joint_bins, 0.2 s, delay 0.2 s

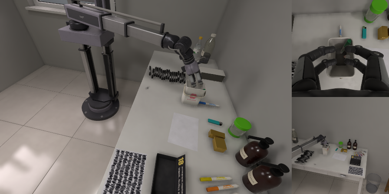R joints -66 184 225 17 -58 62, 410 957 159, 0 58 -81, 100 0 -1, 19, tips 18 -18 130, 18 18 131, -18 17 131, -18 -17 131. Torso joints 779. Camera 1107 750 606, -73 -10 -67, -21 98 7

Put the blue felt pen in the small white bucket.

126 138 138 128 131 129 39 128 128 128 128 128 128 128 128 128 128 128 128 128
